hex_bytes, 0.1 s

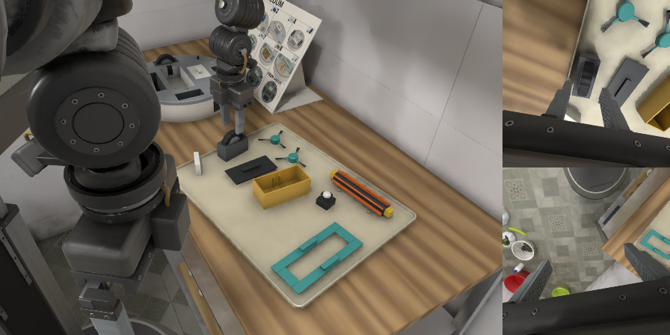R -96 332 220, 0 100 0, 16 0 99, 110. L -45 570 845, 0 100 0, 68 0 -73, 42. Base. Camera 668, 0 64 76, 100 0 0

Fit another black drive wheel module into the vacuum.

8008008008008008000008008008008008008009D8800800800
